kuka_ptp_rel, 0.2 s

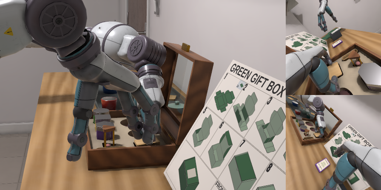R joints 95 88 -48 99 105 -70 -22, 647 -565 164, 0 0 -100, 85 53 0, 119, tips 21 -14 152, 30 130 154, 6 130 155. L joints 119 11 -89 74 112 -50 -37, 771 -259 40, 0 -16 -99, 1 99 -16, 30, tips 24 -24 136, 24 -93 138, 9 -56 79. Torso joints 355. Base. Camera 582 -1235 423, 17 95 -26, 98 -17 1

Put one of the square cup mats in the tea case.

R: PTP_REL {A1 -0.01, A2 -0.05, A3 -0.01, A4 -0.08, A5 -0.01, A6 -0.02, A7 -0.04}
L: PTP_REL {A1 -0.20, A2 -0.14, A3 0.03, A4 -0.25, A5 -0.08, A6 -0.01, A7 -0.16}
L: GRIP(15.0)
